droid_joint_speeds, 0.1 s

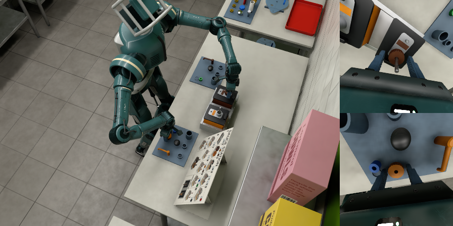R joints 56 69 -97 125 -124 67 64, 290 -273 24, 0 0 -100, 1 -100 0, 52. L joints 82 18 -90 75 -97 86 -105, 527 69 161, 0 0 -100, -31 95 0, 61. Torso joints 462. Base. Camera 664 -1018 1679, -22 46 -86, 91 41 -2

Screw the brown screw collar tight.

[0.00, 0.00, 0.00, 0.00, 0.00, 0.00, 0.00, 0.52, -0.02, 0.00, 0.04, -0.01, -0.03, 0.03, 1.19, 0.45, 0.000, 0.000, 0.000, 0.00]
